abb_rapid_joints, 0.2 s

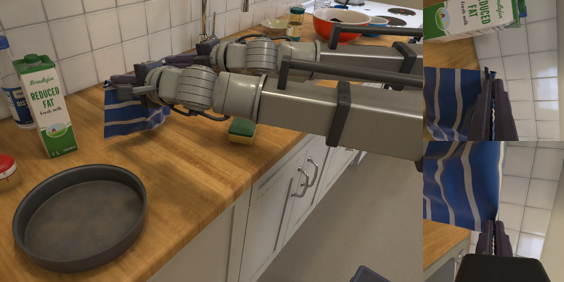R joints -35 131 133 -59 -31 -28, 821 244 1100, 95 13 -27, 27 4 96, 2. L joints 23 101 87 54 -27 -153, 822 398 1100, 96 0 -27, 27 -10 96, 2. Torso joints 675. Camera 282 734 1398, 51 -62 -59, -76 -65 3
T_ROB_R: MoveAbsJ [-35.2,131.4,133.2,-58.7,-31.3,-27.9], vmax, fine, tool0;
T_ROB_R: g_MoveTo 2.0;
T_ROB_L: MoveAbsJ [22.7,100.8,86.5,54.4,-27.2,-153.3], vmax, fine, tool0;
T_ROB_L: g_MoveTo 2.1;
Set_torso [675.0];

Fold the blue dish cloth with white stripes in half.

T_ROB_R: MoveAbsJ [-36.5,141.8,143.6,-71.5,-36.8,-15.1], vmax, fine, tool0;
T_ROB_R: g_MoveTo 0.0;
T_ROB_L: MoveAbsJ [22.7,105.5,91.3,63.7,-25.0,-157.3], vmax, fine, tool0;
T_ROB_L: g_MoveTo 0.0;
